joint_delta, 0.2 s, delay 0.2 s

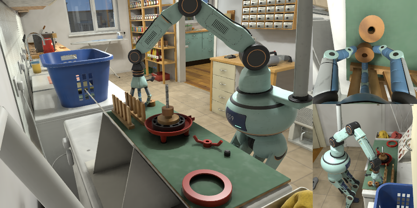R joints 31 38 91 6 44 -111, 455 -287 39, 0 0 -100, 25 97 0, 44, tips 0 -30 147, 26 15 147, -26 15 147. Torso joints 280. Base. Camera 809 881 473, -33 -88 -34, -93 37 -6

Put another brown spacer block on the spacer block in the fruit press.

R500498500500502500482t500511496i485492494m514492494 B500500500
